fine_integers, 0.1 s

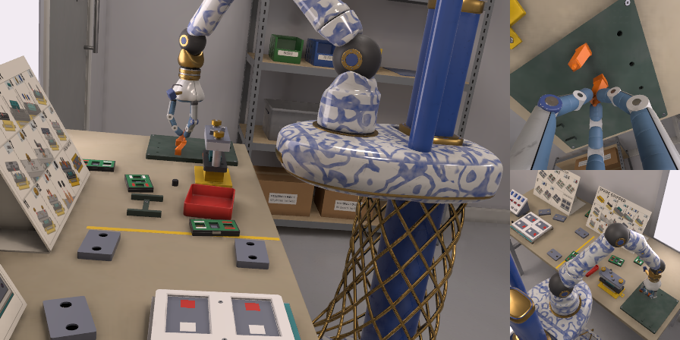R 418 -290 53, 0 0 -100, 43 -90 0, 9, tips 0 -12 147, 10 6 146, -12 9 147. Base. Camera 570 1261 426, -22 -93 -29, -97 20 12
41790,-29007,5255,-30622,-7004,-73,934,0,-1192,14657,970,567,14583,-1214,858,14666,0,0,0

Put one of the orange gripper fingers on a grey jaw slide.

41752,-28946,9429,-30614,-7003,-55,0,0,-524,14469,700,377,14381,-549,229,14372,0,2,0
